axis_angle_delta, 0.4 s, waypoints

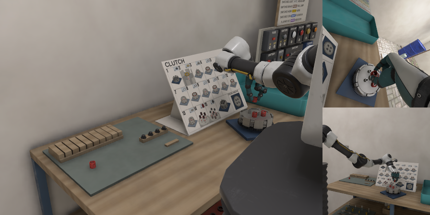R 363 -671 128, -2 0 -100, -65 -76 1, 6, tips 16 32 124, 15 61 125, 6 45 63, -10 42 56, -22 42 51. Base. Camera 19 395 512, 56 -74 -37, -80 -60 -1

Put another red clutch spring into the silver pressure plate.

position: -1.1 -1.4 -2.0; rotation: -0.13 -0.30 -0.94 3.2; gripper: 0.0; thumb: 0.1 1.1 -0.3; index: 0.2 -1.1 -0.4; middle: 0.0 0.0 0.0; ring: 0.0 -0.1 0.1; little: 0.0 0.0 0.0
base: 0.0 0.0 0.0
